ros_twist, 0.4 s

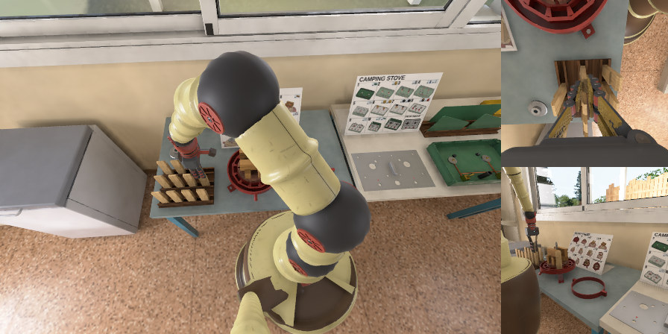R 482 221 914, 0 0 -100, -95 31 0, 11. Base. Camera 36 170 1706, 44 -18 -88, -38 -93 0

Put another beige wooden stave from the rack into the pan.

twist: {linear: {x: 0.001, y: -0.003, z: 0.050}, angular: {x: 0.00, y: 0.00, z: -0.01}}
gripper: {position: 0.000}
cmd_vel: {linear: {x: 0.000, y: 0.000}, angular: {z: 0.000}}
